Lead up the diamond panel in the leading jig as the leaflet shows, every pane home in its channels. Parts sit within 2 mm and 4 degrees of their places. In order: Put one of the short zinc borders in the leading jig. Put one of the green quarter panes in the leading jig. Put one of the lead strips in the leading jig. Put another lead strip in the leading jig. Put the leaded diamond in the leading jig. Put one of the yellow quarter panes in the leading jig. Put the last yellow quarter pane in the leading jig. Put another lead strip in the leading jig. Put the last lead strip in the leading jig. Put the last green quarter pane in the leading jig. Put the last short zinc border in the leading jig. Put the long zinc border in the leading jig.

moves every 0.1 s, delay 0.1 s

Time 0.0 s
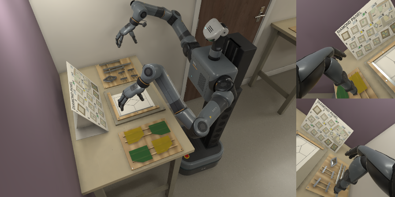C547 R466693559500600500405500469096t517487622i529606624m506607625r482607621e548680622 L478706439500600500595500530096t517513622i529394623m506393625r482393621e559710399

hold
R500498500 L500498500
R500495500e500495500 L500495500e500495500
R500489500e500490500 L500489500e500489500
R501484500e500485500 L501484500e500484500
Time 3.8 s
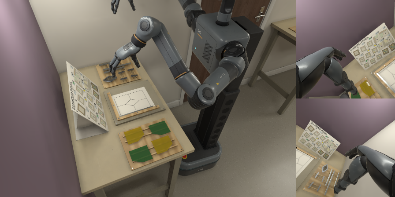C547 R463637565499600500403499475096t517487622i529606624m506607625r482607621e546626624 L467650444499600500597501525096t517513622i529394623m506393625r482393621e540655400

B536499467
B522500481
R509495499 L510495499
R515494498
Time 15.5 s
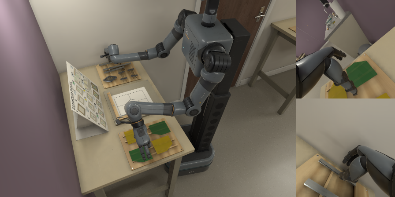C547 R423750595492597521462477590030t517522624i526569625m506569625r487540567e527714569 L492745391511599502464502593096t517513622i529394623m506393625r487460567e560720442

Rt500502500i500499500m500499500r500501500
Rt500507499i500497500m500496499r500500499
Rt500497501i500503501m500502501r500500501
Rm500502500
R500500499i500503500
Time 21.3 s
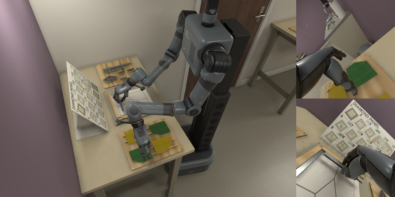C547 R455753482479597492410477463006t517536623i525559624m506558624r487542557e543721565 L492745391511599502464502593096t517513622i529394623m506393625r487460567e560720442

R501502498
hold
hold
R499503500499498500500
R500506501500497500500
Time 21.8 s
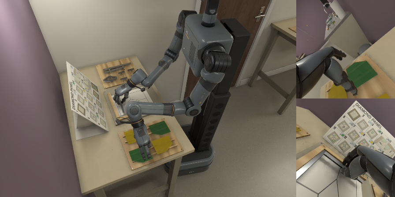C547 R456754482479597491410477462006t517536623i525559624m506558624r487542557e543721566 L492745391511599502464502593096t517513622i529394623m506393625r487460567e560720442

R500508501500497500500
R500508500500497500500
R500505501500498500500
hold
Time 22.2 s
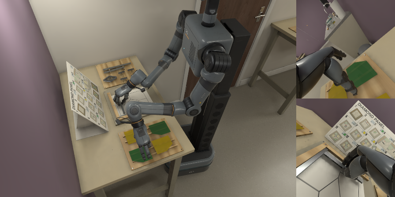C547 R456757482480597490412477458006t517536623i525559624m506558624r487542557e542721567 L492745391511599502464502593096t517513622i529394623m506393625r487460567e560720442

hold
Rt501518494i499489496m500492497r500501500
R500500500t501513496i499492497m500494498
Rt500505499i500497499m500498499r500501500
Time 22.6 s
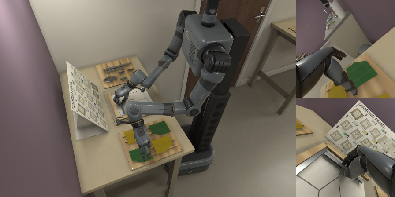C547 R456757482479597490412477458006t517536623i525559624m506558624r486543557e542721567 L492745391511599502464502593096t517513622i529394623m506393625r487460567e560720442

Rt501500500i500501500m500500499r500499500
Rt501499499i500502500m500501499
Rt501499499i500503500m500502500
Rt500498499i500503500m500503500
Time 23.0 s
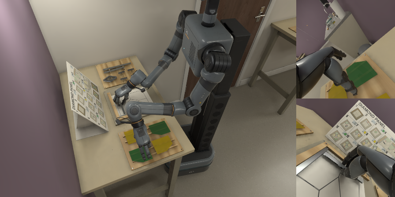C547 R456757482479597490412477458010t517533623i525561624m506560624r487542557e542721567 L492745391511599502464502593096t517513622i529394623m506393625r487460567e560720442

Rt500495500i501506500m500506500r500500502
Rt500493500i501506500m500507500r500499505
Rt500494501m500506501r500499505
Rr500499506
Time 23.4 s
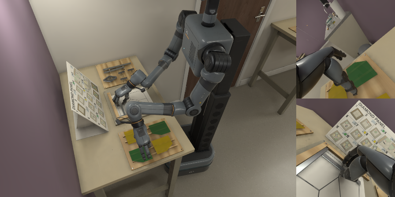C547 R456757482479597490412477458023t517527623i525567624m506567624r487541561e542721567 L492745391511599502464502593096t517513622i529394623m506393625r487460567e560720442

Rr500499505
R500500500500500501500t500499500r500500504
R500499500499500503500
R500498499496500507500r500500501
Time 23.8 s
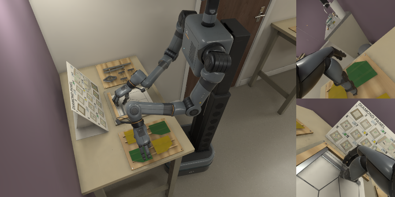C547 R455757482478597490413475458025t517526623i525568624m506568625r487540566e543721567 L492745391511599502464502593096t517513622i529394623m506393625r487460567e560720442

R499498498494500510500r500500501
R495499496496500508500
R490499493498500505500
R487499491e489498494
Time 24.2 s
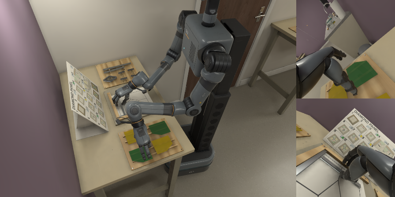C547 R453756480467593484416463460026t517525623i525568624m506568625r487540567e546722566 L492745391511599502464502593096t517513622i529394623m506393625r487460567e560720442

R487500491499500501500e483496497
R488500493
R491500495
R495500497
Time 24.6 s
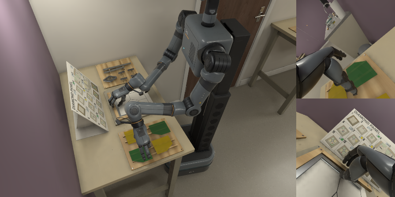C547 R448756477466593484417462460026t517525623i525568624m506568625r487540567e540720564 L492745391511599502464502593096t517513622i529394623m506393625r487460567e560720442

hold
hold
hold
R502500502
R505498503
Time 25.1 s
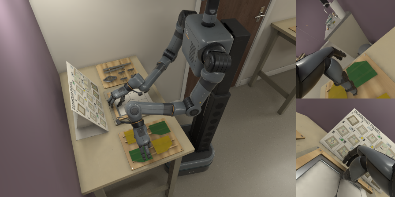C547 R447756476466593483417462460026t517525623i525568624m506568625r487540567e540720564 L492745391511599502464502593096t517513622i529394623m506393625r487460567e560720442

R507491504
R507484504
R505482503
R503485502
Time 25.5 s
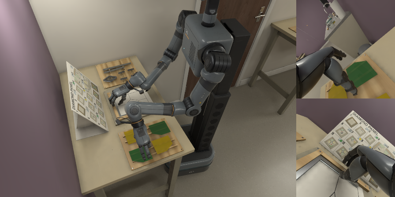C547 R450751478466592483417462460026t517525623i525568624m506568625r487540567e541720567 L492745391511599502464502593096t517513622i529394623m506393625r487460567e560720442

R501491501
hold
hold
hold
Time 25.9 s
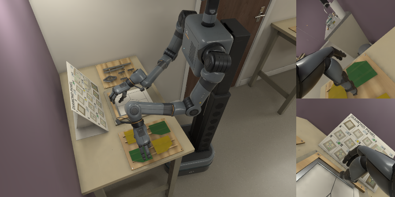C547 R450748478466593484417462460026t517525623i525568624m506568625r487540567e541720567 L492745391511599502464502593096t517513622i529394623m506393625r487460567e560720442

Rt500499501i500502501
Rt499491502i501511503m500492494
Rt499478502i502524502m500481478
Rt500469499i503531499m500479464
Rt501471496i503526496m500487461
Rt501481496m500494473
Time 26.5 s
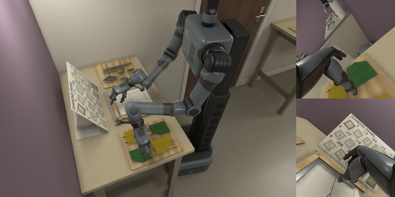C547 R450748478466593484417462460054t516501625i528596626m506547596r487540567e541720567 L492745391511599502464502593096t517513622i529394623m506393625r487460567e560720442

Rm500499488
Rm500498494
Rm500499497
hold
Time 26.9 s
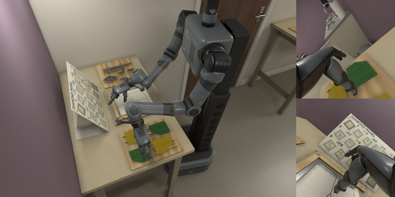C547 R450748478466593484417462460069t517487622i529601625m506544576r487540567e541720567 L492745391511599502464502593096t517513622i529394623m506393625r487460567e560720442

hold
hold
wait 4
R500499506501500499500t500512502i500497500
R500499514501501498500t500517502i499492500 Lt500490503i500505502m500505501r500500499
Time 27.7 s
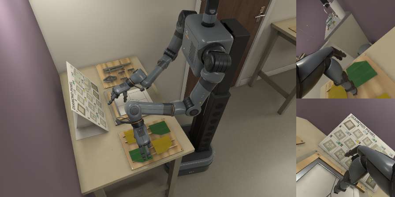C547 R450748479466593484416463460066t517489622i528600625m506544575r487540567e541720568 L492745391511599502464502593096t517513622i529394623m506393625r487460567e560720442

R500499527502502496500t500517501i499491499 Lt500498501i500502501m500502500r500500501
R501500538502503495500t500507500i500493498e503496526 Lt500492502i500504501m500505500r500500499
R502500549503504493500t500505500i500493499e505494533 Lt500502499i500501500m500501499r500500501
R502501556504505492500t500506500i500497500e507492535 L500501501i500499500
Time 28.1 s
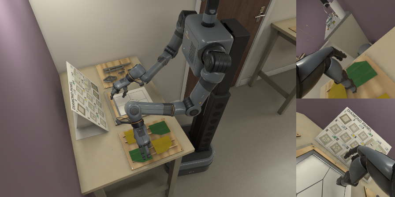C547 R451748495473595488412470463045t517504623i527589625m506544575r487540567e543719578 L492745391511599502464502593091t517507624i528401626m506398625r487460566e560720442

R502500559504505491500t500502500i500496500 L500506500m500499500
R502501559504505491500 L500513500t500501500
R502501558504505491500 L500521500
R501501556503505492500 L501527500
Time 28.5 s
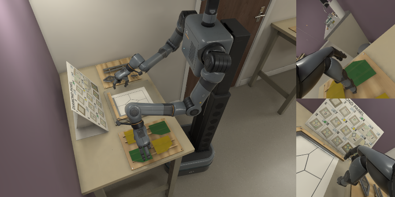C547 R453749520485599495407484468041t517507623i527586625m506544575r487540567e547714593 L492750391511599502464502593095t517509623i529398625m506397625r487460567e561721443

R501501553503504492500 L501526500
R501502550503504492500e505482528 L501522500
R502503541502504494500 L500515501
R502504533502503495500 L500510501
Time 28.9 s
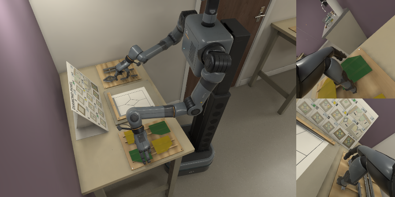C547 R454750542495600498404495474041t517507623i527585625m506544575r487540567e551707604 L492760391511599502464502593096t517509623i529398625m506397625r487460567e563721444

R501503521
R500501512501501498500
R500501505
hold
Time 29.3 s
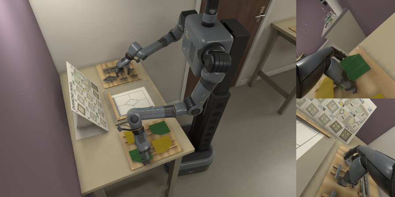C547 R455750548498600500403498475041t517507623i527585625m506544575r487540567e552705607 L492761392511599502464502593096t517509623i529398625m506397625r487460567e563721444

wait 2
Lt500495501i500502500m500503500
Lt500493501i500504500m500505500
Li500501500m500505500
Lt500501500i500496499m500505500
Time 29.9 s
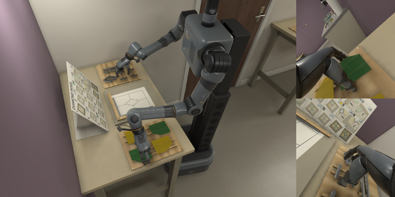C547 R455750548498600500403498475041t517507623i527585625m506544575r487540567e552705607 L492761392511599502464502593089t517506624i528402626m506400625r487460567e563721444

Lt500501500m500505500
Lm500505500
Lt500495501i500501500m500502500r500500499
Lt500487502i500505501m500504500r500500497
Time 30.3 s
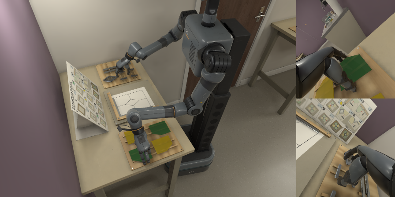C547 R455750548498600500403498475041t517507623i527585625m506544575r487540567e552705607 L492761392511599502464502593090t517507623i529398625m506404624r487460567e563721444

Lt500479503i499508502m500507500
Lt500480502i500507502m500509500r500500497
Li500507502m500512500r500500497
Lt501483501r500500497
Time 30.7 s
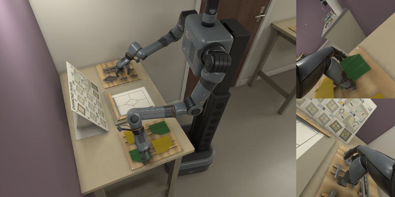C547 R455750548498600500403498475041t517507623i527585625m506544575r487540567e552705607 L492761392511599501464502593085t516502624i528401626m506402624r487460563e563721444

L500501499r500500497
L500500499r500500497
L500498499
L500493499r500499497
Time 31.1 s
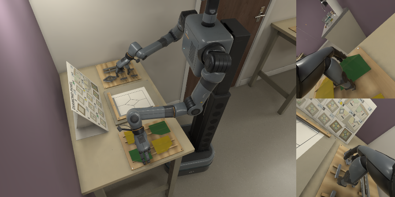C547 R455750548498600500403498475041t517507623i527585625m506544575r487540567e552705607 L492760391511599502464502593084t516503624i528402626m506403625r487460560e563721444

L499487501500501500500
L498481506500506500500
L497478511500511500500r500499499
L495481518500518500500
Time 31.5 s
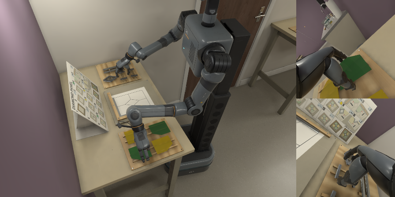C547 R455751548499600500403499475041t517507623i527585625m506544575r487540567e552705607 L491753394511599501472502596084t516503624i528402626m506403625r487459557e564721444

L492485524500524500500
L491490528500527500500
L491495529500528500500e521503497
L491499529500528500500e523502487
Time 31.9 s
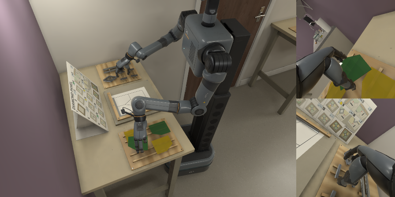C547 R455751548499600500403499475041t517507623i527585625m506544575r487540567e552705607 L487748405510599496510503599084t516503624i528402626m506403625r487458557e572723445

L491500528500528500500e522499475
L491501527501529500500e519498475
L491501527501528500500e516498484
L491500528501528500500e513498489
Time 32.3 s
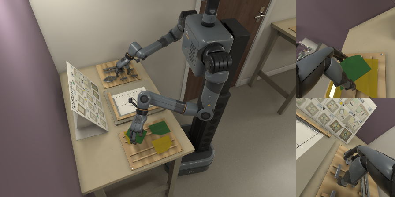C547 R455750548498600500403499475041t517507623i527585625m506544575r487540567e552705607 L483749417508599492550503586084t516503624i528402626m506403625r487458557e580722436

L490500529501529500500e512498489
L490500529500529500500e510497488
L491500527500528500500e508497486
L491500526501528500500
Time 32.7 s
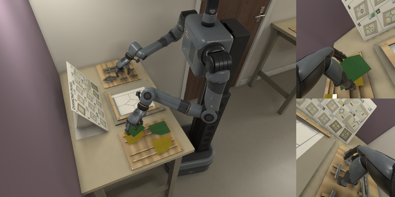C547 R455750548498600500403498475041t517507623i527585625m506544575r487540567e552705607 L479749430505599489582502557084t516503624i528402626m506403625r487458557e584721431

L491499526501528500500
L491498526501529501500
L492499527501529501500
L491499527501528500500t500489499i500506499m500505499r500499499
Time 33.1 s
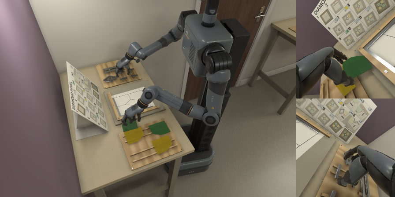C547 R455750548498600500403498475041t517507623i527585625m506544575r487540567e552705607 L476748442500599489598502518061t517487625i528408627m506414624r487458557e584719424

L490500526501528500500t500492499i500506499m500504500
L489500526501528500500t499510498i501493497m500504500r500502510
L490501527501528500500t500508499i501494498m500504501
L491501527501528500500t500501499i500497498m500505500
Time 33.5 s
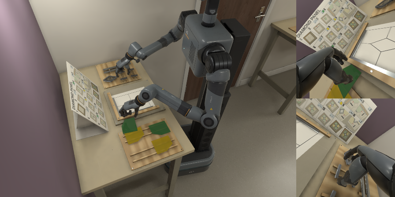C547 R455750548498600500403498475041t517507623i527585625m506544575r487540567e552705607 L472749454496599490597502476061t517489624i528406625m506419624r487460564e579716417

L491501527500529500500t500497499m500505500
L490500527500529500500t500496500i500504500m500505500
L490499526501528500500t500496500i499506500m500505500
L491500526501528500500i499506500m500505500
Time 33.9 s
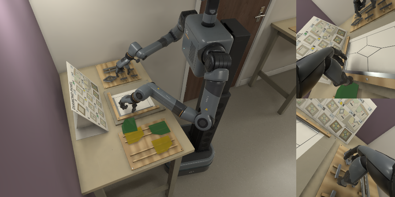C547 R455750548498600500403498475041t517507623i527585625m506544575r487540567e552705607 L469749467492599492578502438051t517485624i527411625m506425624r487460567e568712411

L492502526501528500500t500497500i499505500m500505500
L492505525501527500500t500497500i499506500m500505500
L491508522501525500500t500497500i499506500m500505500
L493512517501519500500t500497500m500505500
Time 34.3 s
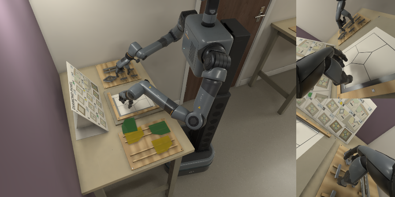C547 R455750548498600500403498475041t517507623i527585625m506544575r487540567e552705607 L466751477489599497547502412041t517481624i527418625m506431624r487460567e556707410

L495513511501513500500t500497500i500505500m500505500
L497514506t500496500i500505500m500505500
L498513501500502500500t500496500i500505500m500505500
L499509499t500496500i500505500m500505500
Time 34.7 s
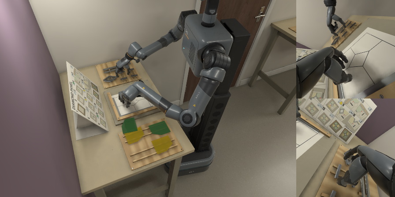C547 R455751548498600500403498475041t517507623i527585625m506544575r487540567e552705607 L465757481489599498536502407031t517478624i526424625m506437624r487460567e552706412

L499505499t500496500i500505500m500505500
L500503500t500496500i500505500m500505500
Lt500496500i500504500m500505500
Lt500496500i500504500m500505500
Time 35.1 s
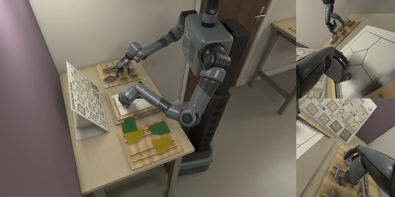C547 R455750548498600500403498475041t517507623i527585625m506544575r487540567e552705607 L464759481489599498536503407021t517473624i526430625m506443625r487460567e552706412

Lt500495500i500504500m500505500
Lt500495500i500504500m500504500
Lt500495500i500504500m500503500
Lt500495500i500505500
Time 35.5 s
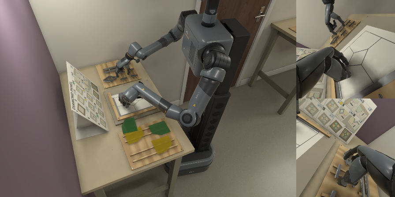C547 R455750548498600500403498475041t517507623i527585625m506544575r487540567e552705607 L464759481489599498536503407010t517468624i525434625m506448625r487460567e552706412

Lt500495500i500505500
Lt500495500i500505500
Lt500495500i500505500
L500498499t500505500i500499500m500489500
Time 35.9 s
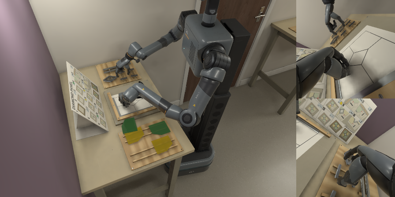C547 R455750548498600500403498475041t517507623i527585625m506544575r487540567e552705607 L464759481489599498536503407001t517462624i525440625m506449625r487460567e552706412

L500495498500499500500t500512500i501492500m500483500
L501491496500496500500t500518500i501485500m500479500
L502487491500491500500t499519500i502483500m500480500
L504485485499485500500t499519500i502482500m500481500
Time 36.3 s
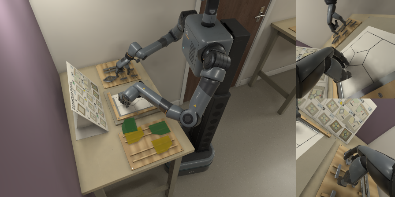C547 R455751548499600500403499475041t517507623i527585625m506544575r487540567e552705607 L464755479489599498542503409034t517478624i526428625m506428625r487460567e554706411

L505486478499478501500t500519500i502482500m500482500
L505488473499474501500t500519500i502482500m500482500
L506493471499472501500t501517500i501484500m500482500
L506497470499471501500t500515499i501486500m500486500
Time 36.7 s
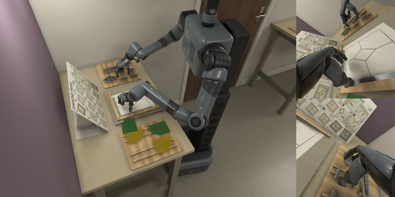C547 R455750548498600500403499475041t517507623i527585625m506544575r487540567e552705607 L466750467490599493572502431080t517501624i528405625m506405625r487460567e565710409

L505500471498471501500
L505501471498470500500
L505500471498470500500
L506500472498471500500
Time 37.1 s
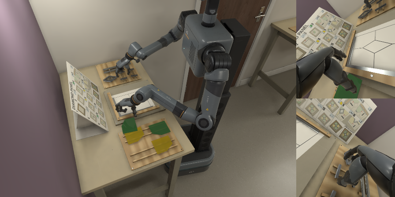C547 R455750548498600500403499475041t517507623i527585625m506544575r487540567e552705607 L468750454494599487595502469096t517510623i529397624m506397625r487460567e575715415

L506502473498471500500
L505503473498472500500
L505504476498475500500
L504505480498480499500
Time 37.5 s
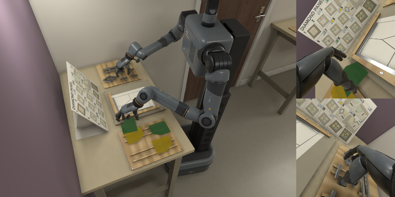C547 R455750548498600500403498475041t517507623i527585625m506544575r487540567e552705607 L470751442499599484600502509096t517510623i529397624m506397625r487460567e579718421

L503505486498486499500
L501503492499492500500
L501502497
hold
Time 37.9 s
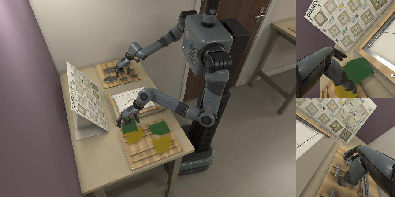C547 R455750548498600500403499475041t517507623i527585625m506544575r487540567e552705607 L471752438502599483597502523096t517510623i529397624m506397625r487460567e579719424

L500500500
hold
hold
L499505500
L499511500
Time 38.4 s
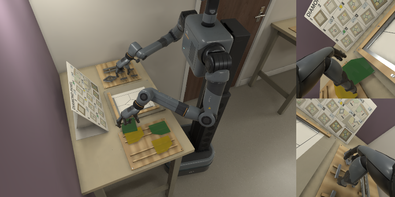C547 R455750548498600500403498475041t517507623i527585625m506544575r487540567e552705607 L471753438502599483597502522096t517510623i529397624m506397625r487460567e579719424

L499516499
L499518499
L500514499
L500509500
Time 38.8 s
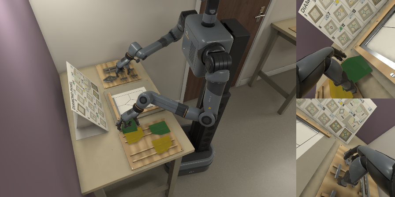C547 R455750548498600500403498475041t517507623i527585625m506544575r487540567e552705607 L470759438502599483597502522096t517510623i529397624m506397625r487460567e580719425

hold
L500501500500499500500
hold
L500500500
